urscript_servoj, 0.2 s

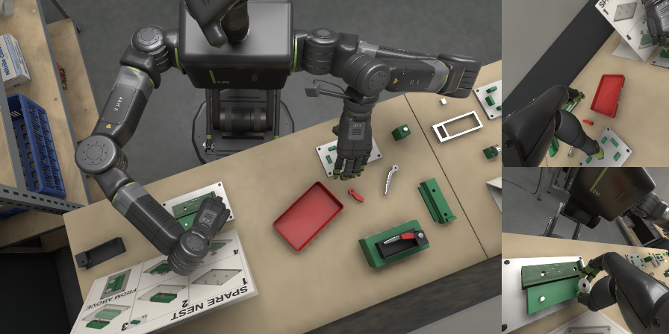R joints 107 18 -92 68 132 -104 -105, 484 -67 58, -1 0 -100, -94 35 1, 21, tips 14 29 124, 24 64 125, 6 65 125, -10 43 56, -22 42 51. L joints 130 72 -69 137 99 -102 67, 341 255 203, 0 0 -100, -100 -2 0, 96, tips 15 12 123, 21 -106 124, 4 -106 125, -13 -107 122, -28 -104 102. Torso joints 178. Base. Camera 574 45 1009, -23 0 -97, -1 100 0
servoj([1.8606, 0.3208, -1.6011, 1.1793, 2.3018, -1.8183, -1.8251]) # right
rq_move(200) # right
set_thumb([0.014, 0.029, 0.124]) # right
set_index([0.024, 0.064, 0.125]) # right
set_middle([0.006, 0.065, 0.125]) # right
set_ring([-0.010, 0.043, 0.056]) # right
set_little([-0.022, 0.042, 0.051]) # right
servoj([2.2696, 1.2504, -1.2116, 2.3899, 1.7214, -1.7755, 1.1613]) # left
rq_move(0) # left
set_thumb([0.015, 0.012, 0.123]) # left
set_index([0.021, -0.106, 0.124]) # left
set_middle([0.004, -0.106, 0.125]) # left
set_ring([-0.013, -0.107, 0.122]) # left
set_little([-0.028, -0.104, 0.102]) # left
set_torso([0.178])
set_base([0.000, 0.000, 0.0000])

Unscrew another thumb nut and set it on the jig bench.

servoj([1.8717, 0.3043, -1.6169, 1.1671, 2.3033, -1.8433, -1.8795]) # right
rq_move(238) # right
set_thumb([0.015, 0.044, 0.120]) # right
set_index([0.023, 0.058, 0.123]) # right
set_middle([0.005, 0.056, 0.122]) # right
set_little([-0.021, 0.041, 0.052]) # right
servoj([2.2675, 1.2505, -1.2130, 2.3916, 1.7200, -1.7740, 1.1626]) # left
set_base([0.000, 0.000, 0.0002])
